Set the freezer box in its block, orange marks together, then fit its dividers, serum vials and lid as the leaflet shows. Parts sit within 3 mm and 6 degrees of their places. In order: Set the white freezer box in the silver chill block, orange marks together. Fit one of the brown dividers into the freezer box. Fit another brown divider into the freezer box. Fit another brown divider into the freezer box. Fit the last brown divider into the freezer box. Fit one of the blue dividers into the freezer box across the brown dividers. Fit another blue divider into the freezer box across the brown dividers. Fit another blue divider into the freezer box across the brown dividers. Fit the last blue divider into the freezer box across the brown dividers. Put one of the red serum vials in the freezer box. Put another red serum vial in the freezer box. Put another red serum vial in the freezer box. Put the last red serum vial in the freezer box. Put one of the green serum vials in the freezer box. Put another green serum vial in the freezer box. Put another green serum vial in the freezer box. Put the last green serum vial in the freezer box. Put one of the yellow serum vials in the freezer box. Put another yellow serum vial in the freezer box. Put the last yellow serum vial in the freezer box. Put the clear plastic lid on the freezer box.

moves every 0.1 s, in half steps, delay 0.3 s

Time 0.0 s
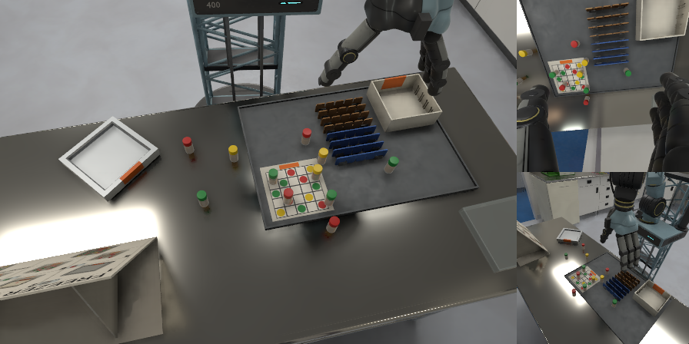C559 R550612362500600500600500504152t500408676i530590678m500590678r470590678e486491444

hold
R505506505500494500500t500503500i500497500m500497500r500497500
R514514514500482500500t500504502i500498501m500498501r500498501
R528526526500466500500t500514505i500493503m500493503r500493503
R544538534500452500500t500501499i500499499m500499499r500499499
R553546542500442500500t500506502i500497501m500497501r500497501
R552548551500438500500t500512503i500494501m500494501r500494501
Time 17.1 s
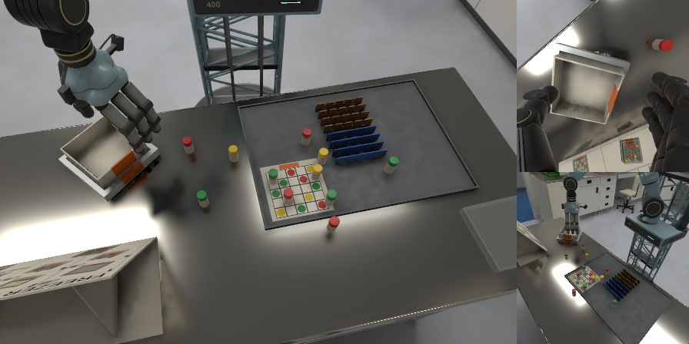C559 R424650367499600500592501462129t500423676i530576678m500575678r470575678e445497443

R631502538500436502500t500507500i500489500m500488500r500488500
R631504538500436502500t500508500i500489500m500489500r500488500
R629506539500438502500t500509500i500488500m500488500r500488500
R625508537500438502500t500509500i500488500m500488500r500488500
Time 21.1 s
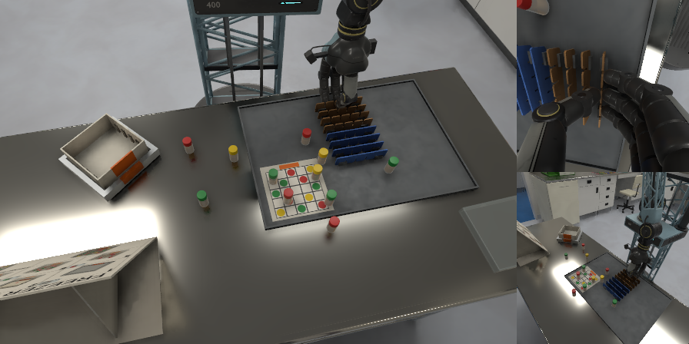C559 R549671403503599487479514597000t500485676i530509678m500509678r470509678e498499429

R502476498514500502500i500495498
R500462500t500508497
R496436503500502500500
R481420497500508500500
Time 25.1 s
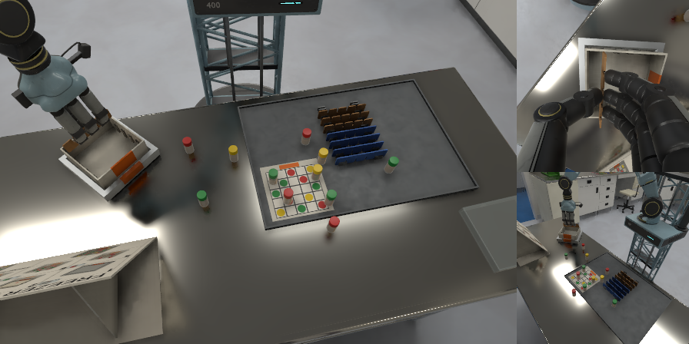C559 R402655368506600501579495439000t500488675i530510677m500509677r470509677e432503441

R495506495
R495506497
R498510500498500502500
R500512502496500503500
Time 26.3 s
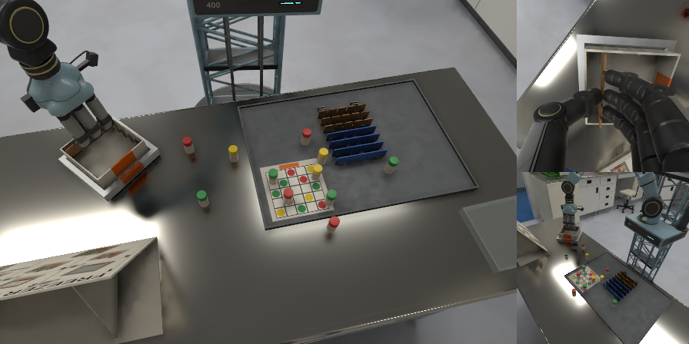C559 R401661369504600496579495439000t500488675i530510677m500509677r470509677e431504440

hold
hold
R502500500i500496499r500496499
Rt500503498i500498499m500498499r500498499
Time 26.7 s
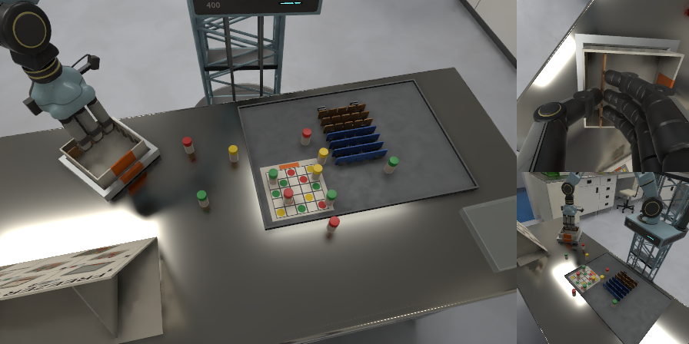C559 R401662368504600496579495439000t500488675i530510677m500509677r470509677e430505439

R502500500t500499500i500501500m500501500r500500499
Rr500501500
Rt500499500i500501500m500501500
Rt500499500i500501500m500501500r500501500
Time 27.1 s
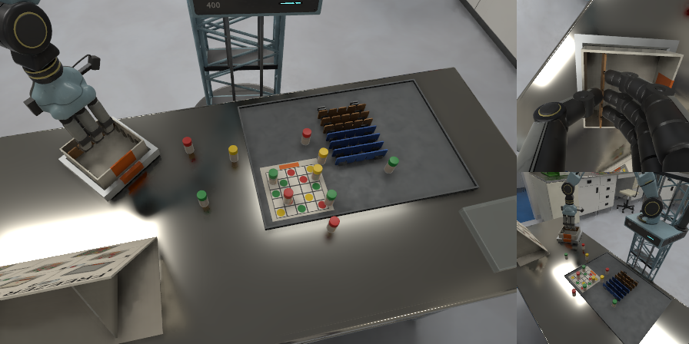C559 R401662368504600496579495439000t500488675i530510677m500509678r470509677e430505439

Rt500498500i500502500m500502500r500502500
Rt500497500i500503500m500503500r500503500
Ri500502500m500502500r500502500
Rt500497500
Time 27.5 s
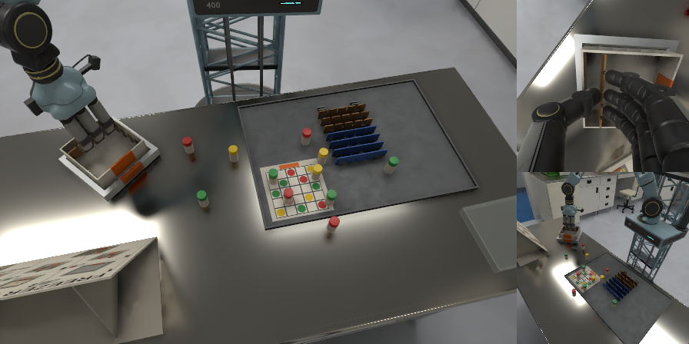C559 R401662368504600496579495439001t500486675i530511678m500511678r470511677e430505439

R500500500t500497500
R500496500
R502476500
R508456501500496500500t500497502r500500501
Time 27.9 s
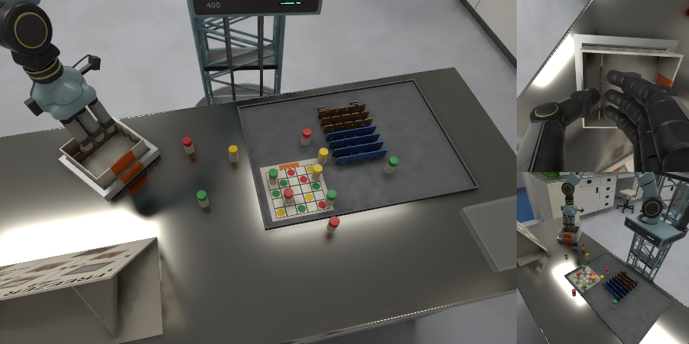C559 R401662368504600496579495439005t500484674i530513678m500513678r470513677e430505438

R540446510500482502500t500497501i500501500r500502500
R576452519503464504500t500503499i500498499m500498499r500499499
R607470524503450504500t500501500i500500501m500500501r500500501
R621492526503442504500i500501500m500501500r500502500
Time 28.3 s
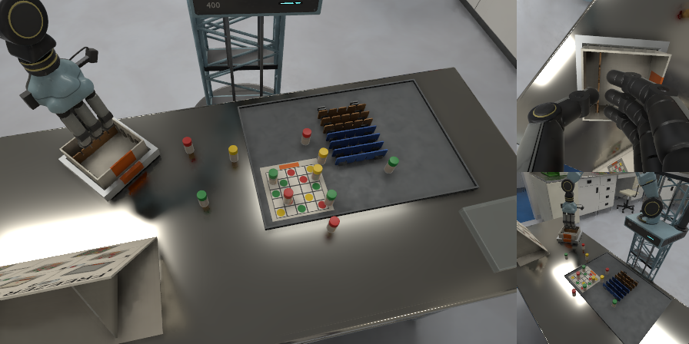C559 R403656368503600496581495441008t500482675i530513678m500513678r470513678e432502441

R627504523503438504500t500506498i500497499m500497499r500498499
R631506520503438504500t500514494i500492497m500492497r500492497
R633504522501438504500t500517493i500491497m500490497r500490497
R634502526501440504500t500496502i500502501m500503501r500503501
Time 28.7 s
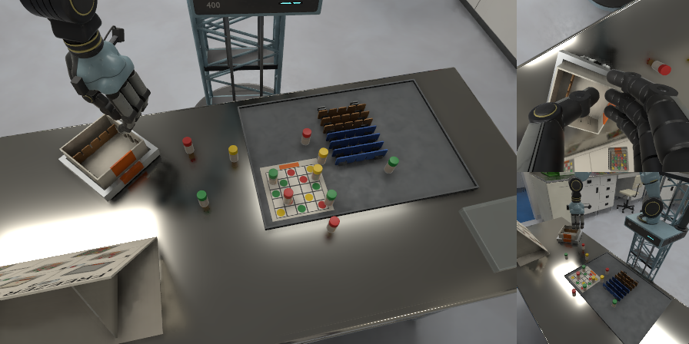C559 R426651374501600499597499476007t500483675i530514678m500513678r470514678e444495448

R635502524501440504500t500495503i500504502m500502501r500504502
R635504522501438504500t500494504i500506503m500503501r500506503
R635508523498438502500t500497502
R634508528498438502500
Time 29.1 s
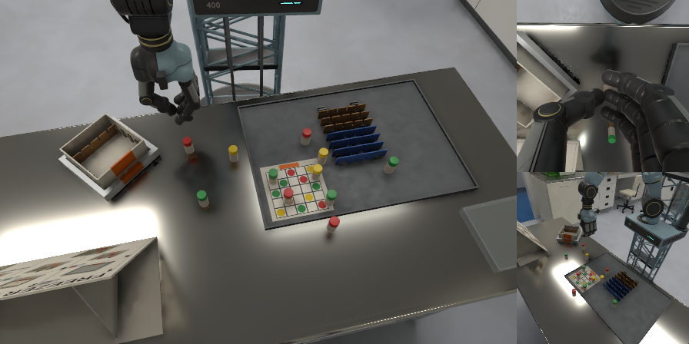C559 R454652379497600499598503521000t500489673i530508676m500511677r470509676e455491450

R634510526498438502500i500501500
R635510522498440502500
R633508524498440500500
R634506528496438501500
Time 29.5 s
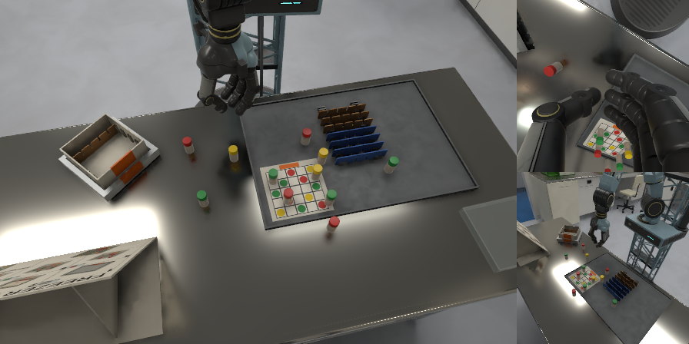C559 R483654384495600496577507563004t500485676i530512678m500513678r470513678e465490450

R632504530496438501500
R630502528496440499500
R626502529496440499500
R622504528496440499500
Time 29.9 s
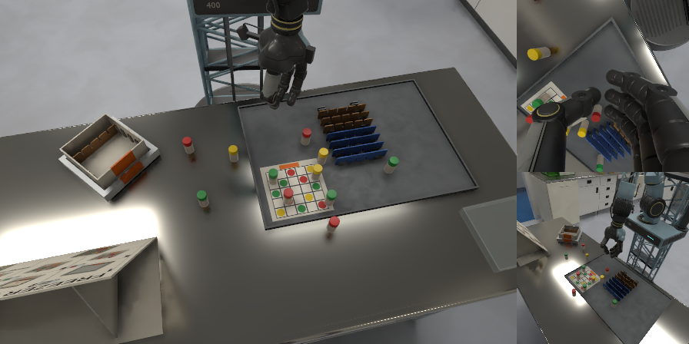C559 R512655390495599491541510591004t500485676i530513678m500513678r470513678e474490447

R607510522496448499500
R585516515498460498500
R556522511500474498500
R533526507499484496500
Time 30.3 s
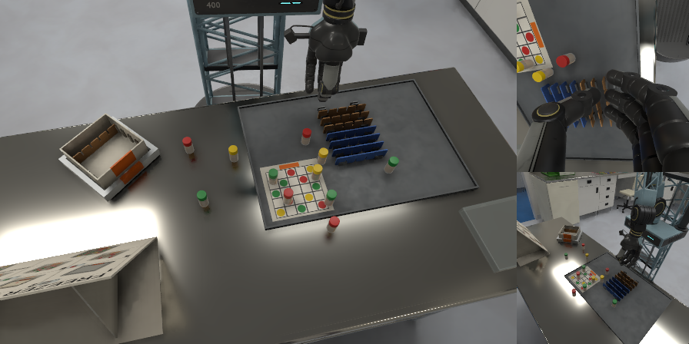C559 R538656396499599487498513599004t500485676i530513678m500513678r470513678e482492442

R516522501497492496500
R506516501500496498500
hold
R498502498500500500500
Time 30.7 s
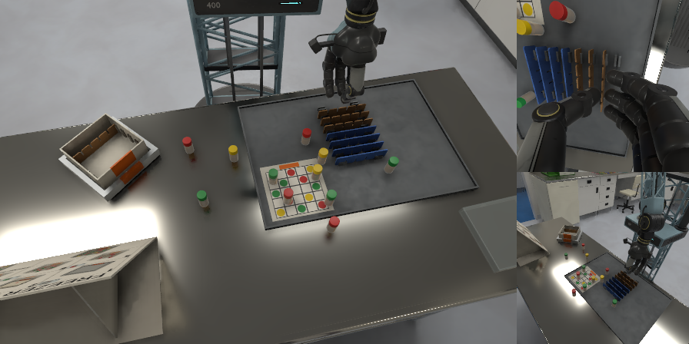C559 R549661398503599486481514597004t500485676i530513678m500513678r470513678e488495434

hold
hold
R504516497
R505532493
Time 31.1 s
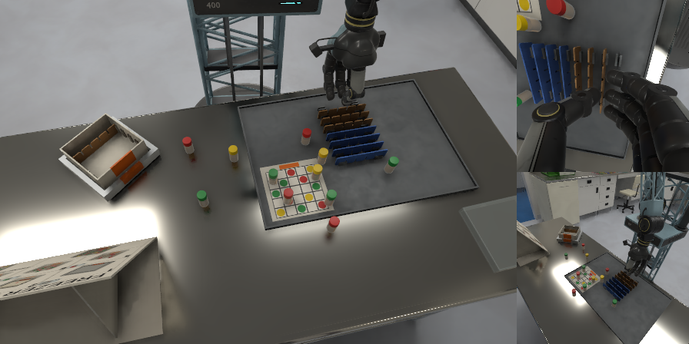C559 R550662398503599486479514597004t500485676i530513678m500513678r470513678e490496432

R505538493
R502532498
R498524500
R496516499
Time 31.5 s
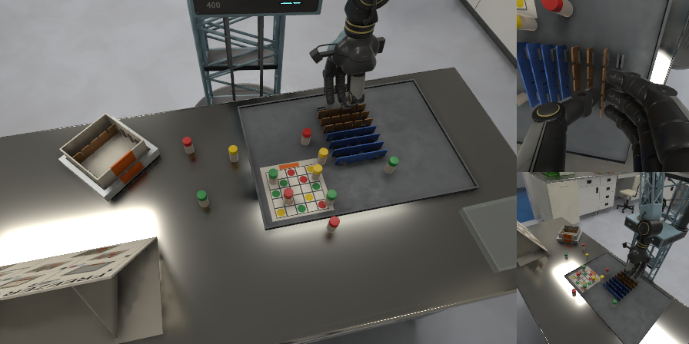C559 R551667397503599486479514597004t500485676i530513678m500513678r470513678e492498429

R498508498
Ri500498500m500498500r500498500
Ri500495500m500495500r500495500
Rr500495500
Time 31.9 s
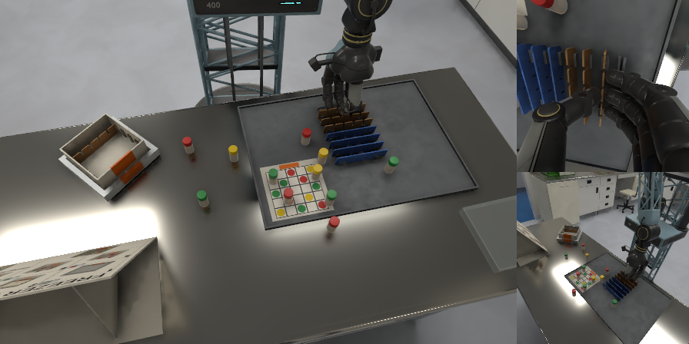C559 R550671397503599486480515597003t500486675i530513678m500513678r470513678e496501425

Ri500495500m500495500r500495500
Rt500503499i500499499m500499499r500499499
Rt500507497i500498498m500498498r500497498
Rt500511495i500496497m500497497r500496497
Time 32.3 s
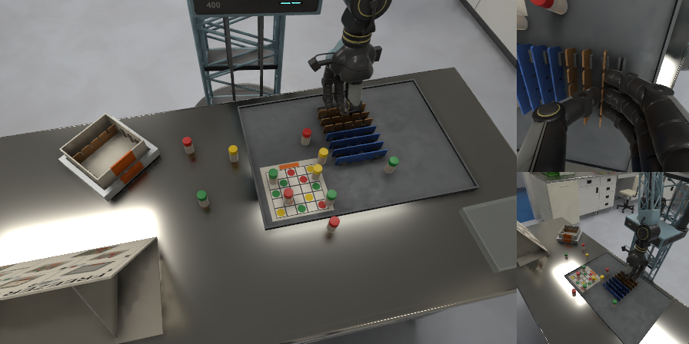C559 R550671397503599486480515597000t500486675i530510678m500510678r470509679e496501426

R500498498509502503500t500510496m500496498
R499494496519502503500i500495498m500495498r500495498e462516463
R497492494525500504500
R499486496523498505500t500508497
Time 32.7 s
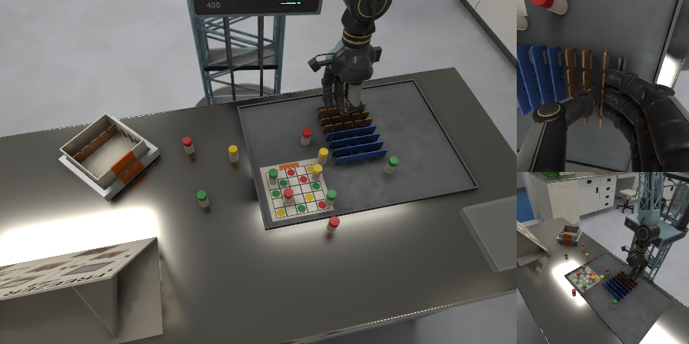C559 R550672397503599486480514597000t500488674i530510678m500510677r470509678e496501425

R500476500514500502500i500495498
R498462500
R492430499502504500500
R477410493502510500500
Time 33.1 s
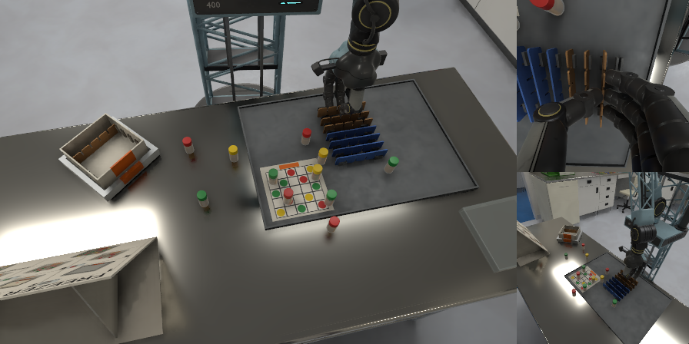C559 R550669397499600502480498598000t500489674i530510678m500510677r470509678e487505417

R435426486500530502500
R394460482500550502500
R369488476502562502500
R360502473502564502500
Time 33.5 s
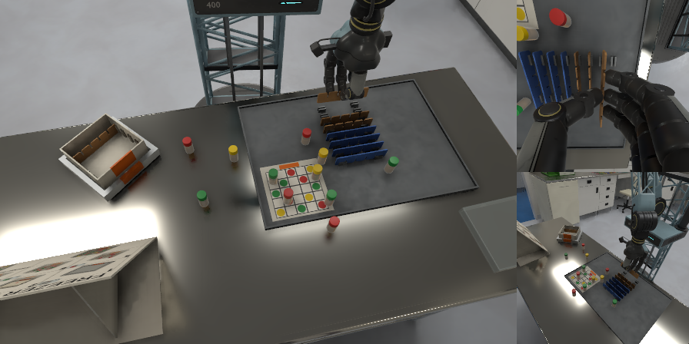C559 R546654396500600503486497599000t500489674i530510678m500510677r470509678e479500425

R364504473502566502500
R370500472502564502500
R371496467500564502500
R371494465501564504500
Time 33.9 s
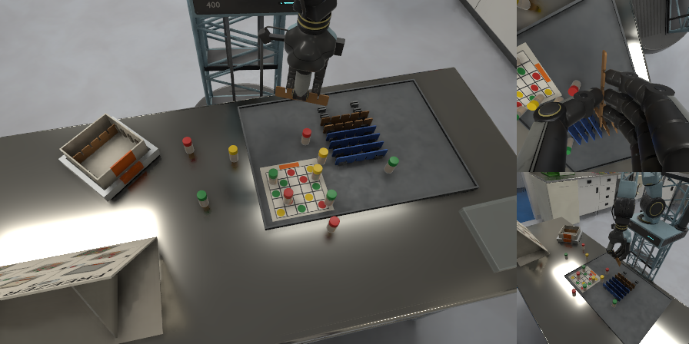C559 R519652390501600504530496595000t500489674i530510678m500510677r470509678e469493440

R371494465501566504500
R369496468502566502500
R364498469502564502500
R362500469502564502500
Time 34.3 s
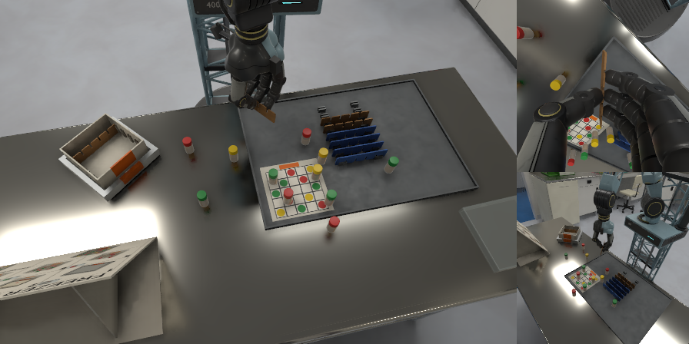C559 R492651383502600504571496570000t500489674i530510678m500510677r470509678e462491446

R368502470501564504500
R372504471501564504500
R370502472500564502500
R366500472502564502500
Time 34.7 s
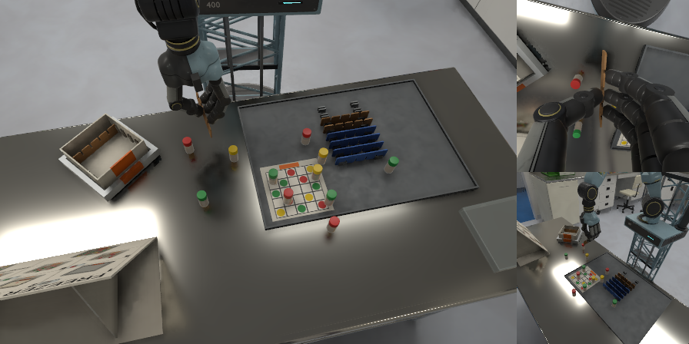C559 R463651376504600505596494528000t500489674i530510678m500510677r470509678e454492447

R364500471502564502500
R368502470500562502500
R384502471500554500500
R408504478500544500500
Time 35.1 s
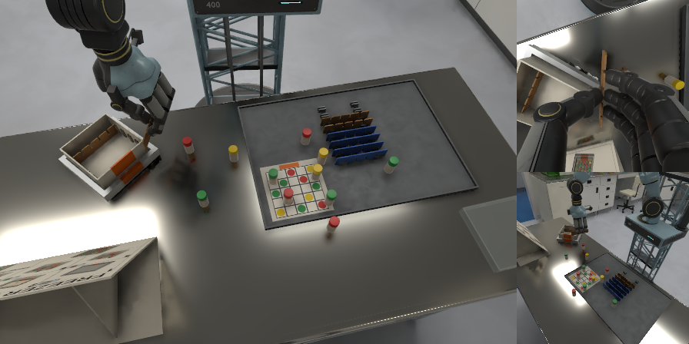C559 R434651370506600504598495480000t500489674i530510678m500510677r470509678e446496445

R435508484500532502500
R458512492500520502500
R475512498498512502500
R488512502
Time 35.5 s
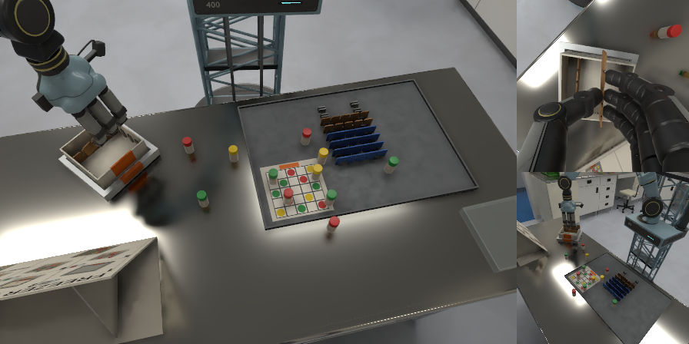C559 R411652364508600502584495445000t500489674i530510678m500510677r470509678e436501440

R498508500
R500502500
hold
hold
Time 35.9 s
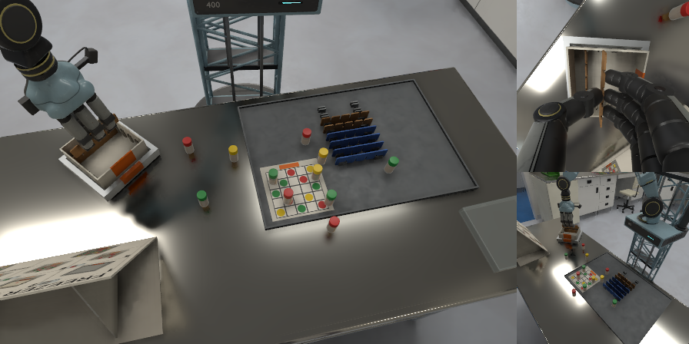C559 R407654364507600501579495439000t500489674i530510678m500510677r470509678e434503438

R500500500
R498504502500500498500
R495508505497500496500
R494510503
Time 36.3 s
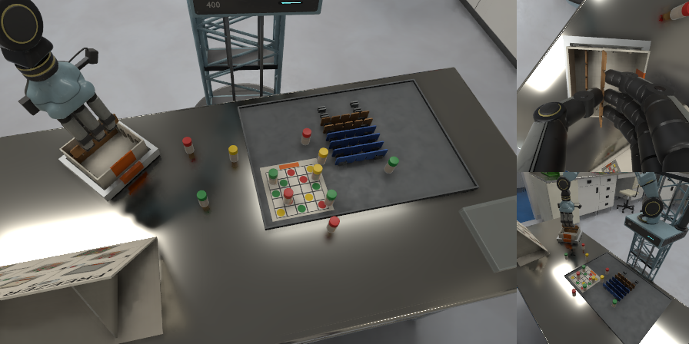C559 R407654364507600501579495439000t500489674i530510678m500510677r470509678e434503438

R498512500500500498500
R500510498
R496506499
R496504499
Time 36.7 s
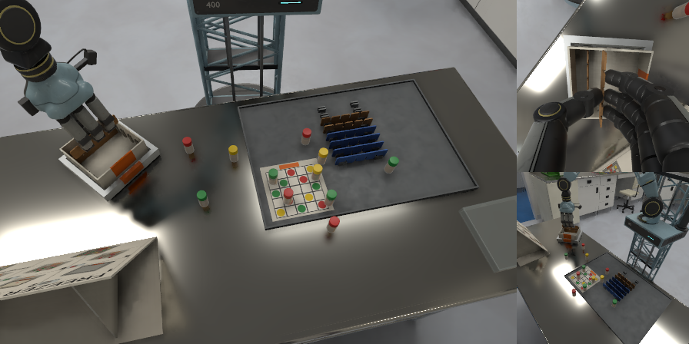C559 R406656364509600500579493439000t500489674i530510678m500510677r470509678e432504439

R498504498
R500508500498500502500
R503508504495500505500
R503510506493500505500
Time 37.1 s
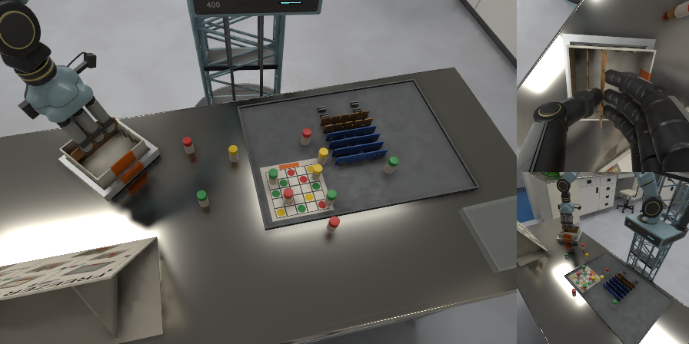C559 R405658364509600500579493439000t500489674i530510678m500510677r470509678e430505437

R503510506494500503500
R500510502
R500510500498500500500
R500512500
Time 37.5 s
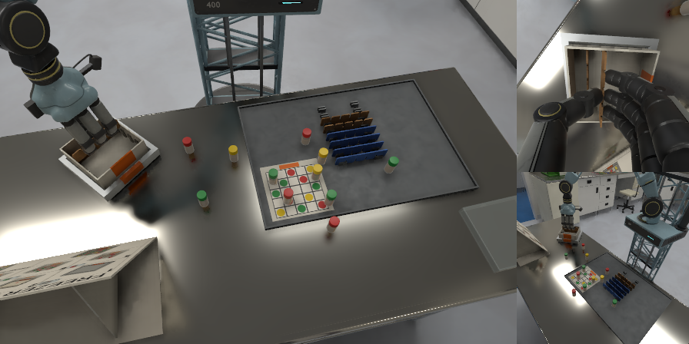C559 R405659365506600497579493439000t500489674i530510678m500510677r470509678e431504438

R500512500
R500510500498500498500
R500510500r500494497
R498510502
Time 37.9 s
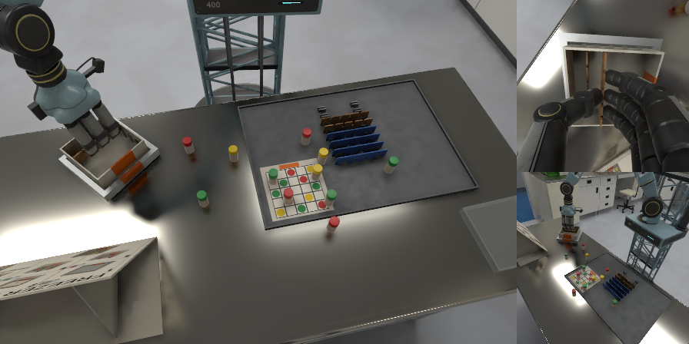C559 R405662365506600495579492439000t500489674i530510678m500510677r470509678e430505438

R500512500
R500512500500500498500
R498510500
hold
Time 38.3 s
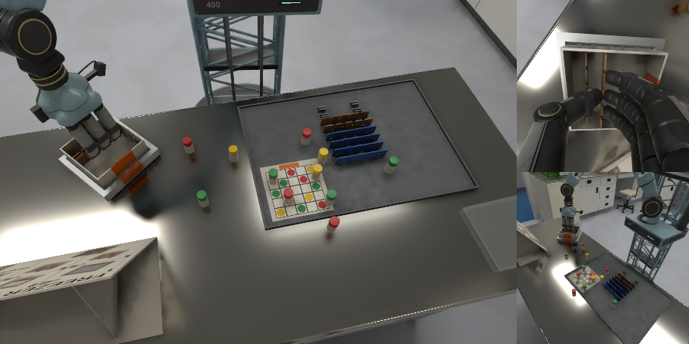C559 R405664365507600495579491440000t500489674i530510678m500510677r470509678e429506437

hold
hold
R502500500t500504498i500497499m500497499r500497499
R504500497t500501500i500499500m500499500r500499500
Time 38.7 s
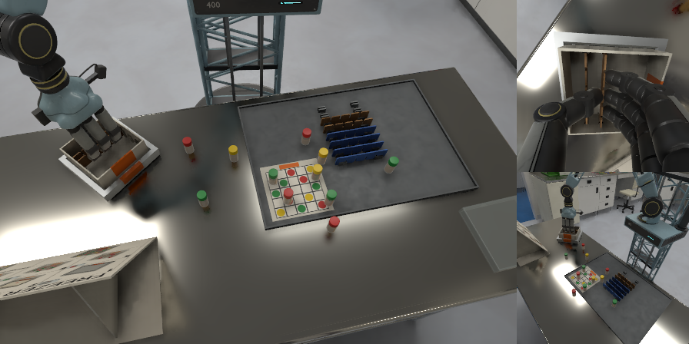C559 R405666365508600494579490440000t500489674i530510678m500510677r470509678e427507436

Rt500499500i500501500m500501500r500501500
hold
Rt500499500i500501500m500501500r500501500
Rt500499500i500501500m500501500r500501500
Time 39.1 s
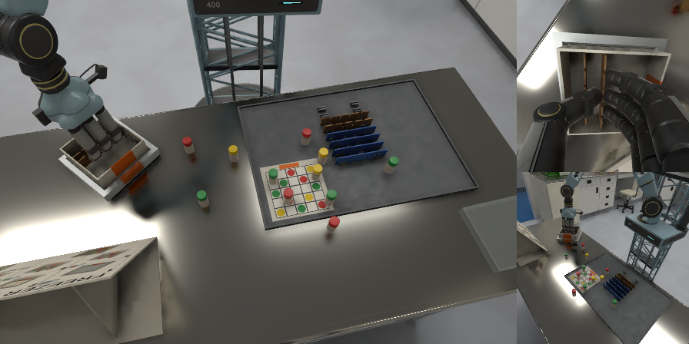C559 R406666364508600494579490440000t500488675i530510678m500510678r470510678e427507436

Rt500497500i500503500m500503500r500503500
Rt500497500
Rt500497500
Rt500497500
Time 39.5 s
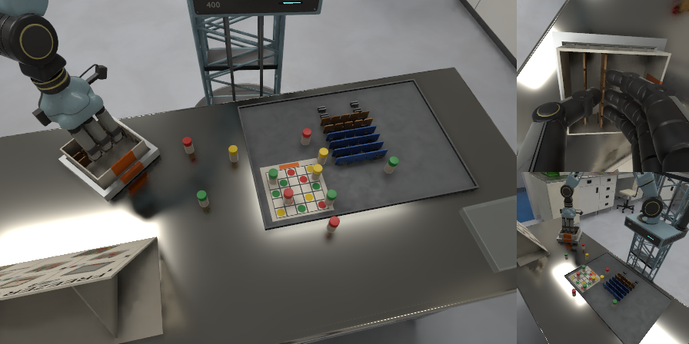C559 R406666364508600494579490440001t500487675i530512678m500511678r470511678e428507436

Rt500497500
R500496500
R500478502
R503456504500498500500t500496502i500499500m500499500r500499500
R525434506500488500500t500501502
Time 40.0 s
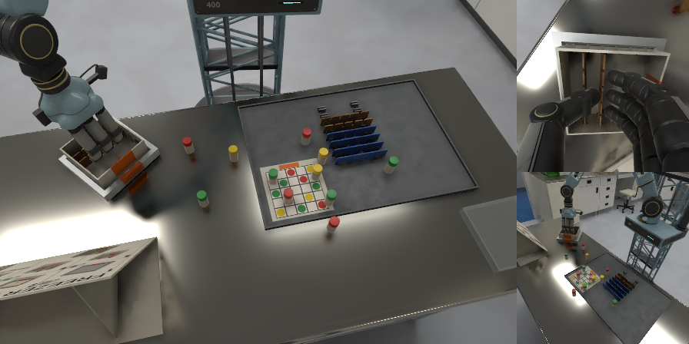C559 R406666364508600494579490440005t500485674i530514678m500514678r470514678e428507436

R554428508500474502500
R589454512503458504500t500501500i500499500m500499500r500499500
R614490519505444505500t500506498i500496499m500496499r500496499
R627508521503438506500t500501500i500499500m500500501r500499500
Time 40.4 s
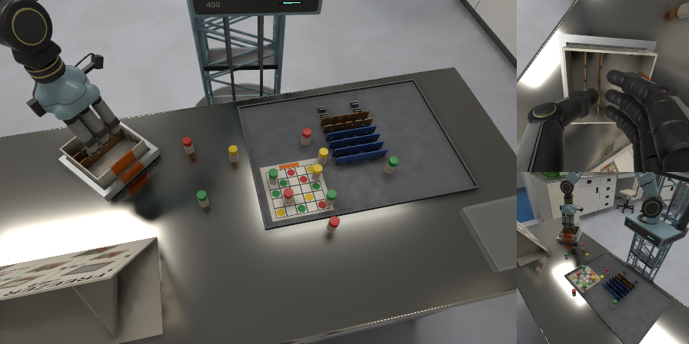C559 R408657365508600494581490442008t500482675i530514678m500513678r470513678e432503441

R629508524503436506500i500501500m500501500r500501500
R630504528501436506500t500499501
R630504526501438506500m500501500
R633502524501438506500
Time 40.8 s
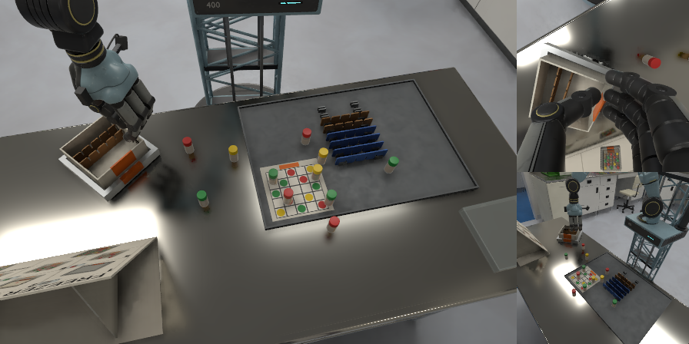C559 R430652369505600498597495477002t500486675i530511678m500511678r470511678e443496445

R637500523499438504500
R637500523499436504500
R635502523499436504500
R637504525496438503500
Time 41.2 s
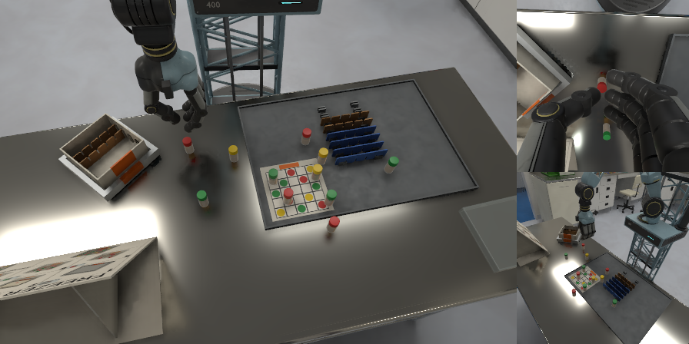C559 R458653375500600500597500523005t500485676i530513678m500513678r470513678e454493446

R638506527496438503500
R634506530496438503500
R631508524496438503500
R631506524494436501500
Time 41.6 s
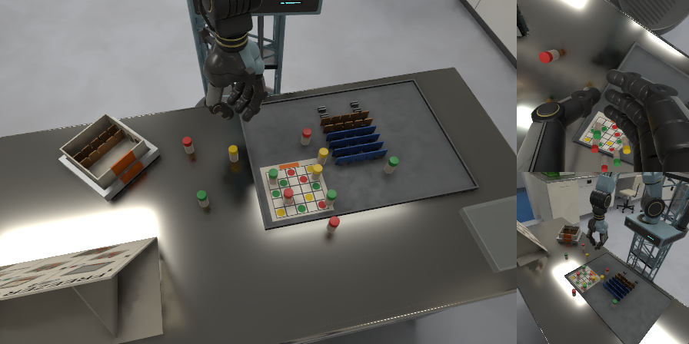C559 R487654380496600497576505565005t500485676i530513678m500513678r470513678e465491446

R635504522494436499500
R631506522494438499500
R622510519496440499500
R602514521496448499500
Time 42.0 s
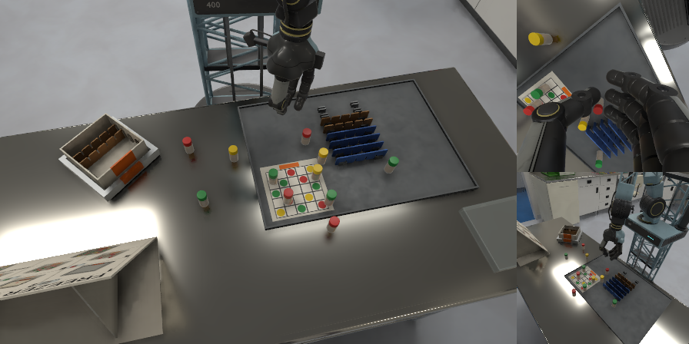C559 R516655386496600492537509592005t500485676i530513678m500513678r470513678e474492442

R580518520495460497500
R555520516497472496500
R535522507498482498500
R518520501
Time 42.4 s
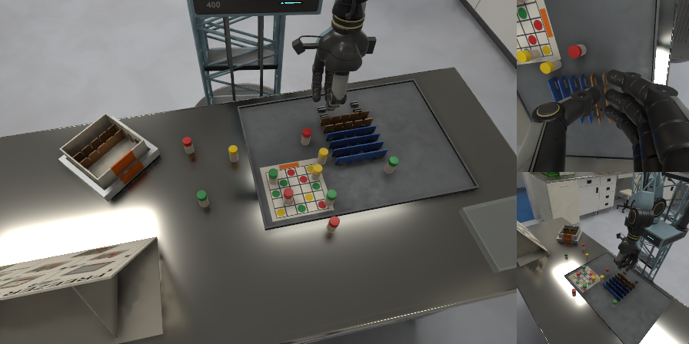C559 R542657390500599487495513599005t500485676i530513678m500513678r470513678e483495434

R509516503500498498500
R502508500
hold
R500500500500500500500
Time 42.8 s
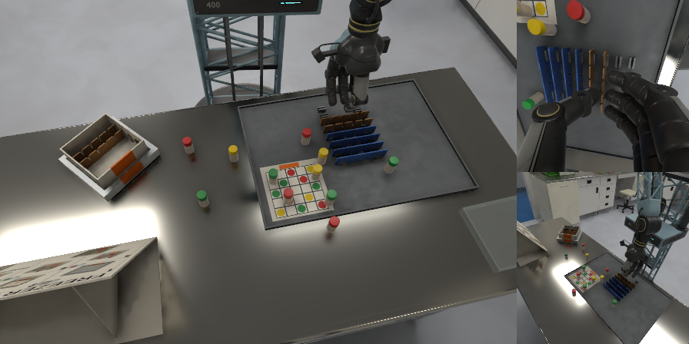C559 R551661392502599486480515597005t500485676i530513678m500513678r470513678e488498429

hold
R498502500
R499514496
R503528493
R503534495500498500500
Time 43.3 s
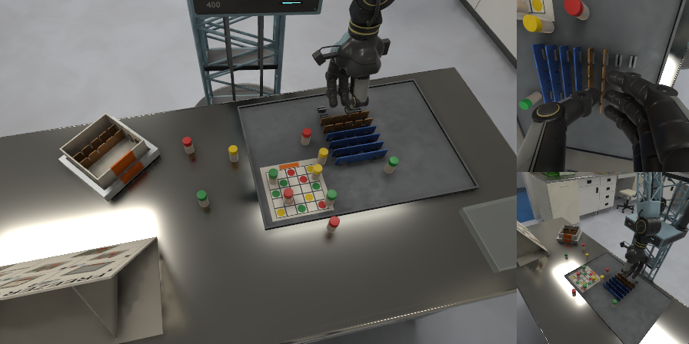C559 R551663392503599486480515597005t500485676i530513678m500513678r470513678e489498428

R502530500
R498524502
R498518500
hold
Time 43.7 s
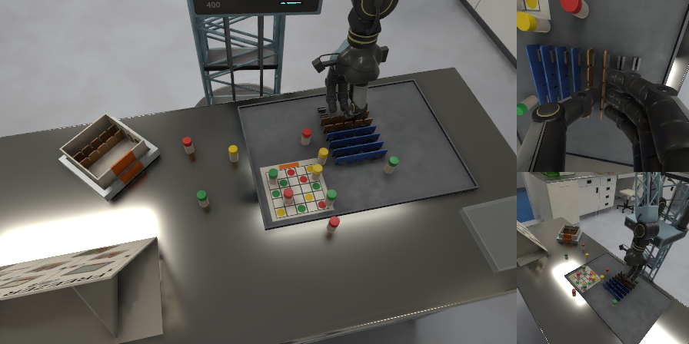C559 R551668391503599486480514597005t500485676i530513678m500513678r470513678e492501424

R500502500i500499500m500498500r500499500
Ri500495500m500495500r500495500
hold
Ri500495500m500495500r500495500
